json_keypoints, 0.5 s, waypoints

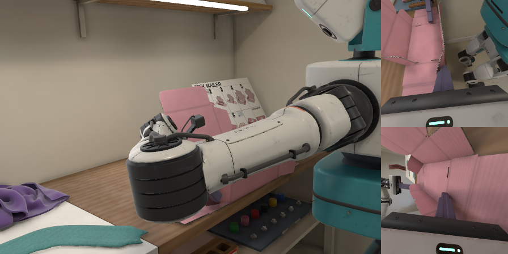R 382 -132 16, 6 82 -57, -3 -57 -82, 0. L 342 177 41, -2 -66 -75, -100 2 0, 0. Base. Camera -168 806 380, 67 -72 -20, -74 -67 -4
{"right": {"points": [374.8, -230.1, 84.0, 382.8, -126.1, 23.9, 382.2, -137.5, 7.5]}, "left": {"points": [344.2, 256.6, 130.3, 332.4, 177.2, 40.6, 352.4, 176.8, 40.5]}, "base": [0.0, 0.0, 0.000]}

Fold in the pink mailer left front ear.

{"right": {"points": [374.9, -229.0, 75.6, 382.2, -126.4, 13.0, 381.4, -138.2, -3.2]}, "left": {"points": [377.3, 241.2, 134.5, 363.5, 164.4, 42.7, 383.5, 163.5, 42.7]}, "base": [0.1, 0.0, 0.000]}
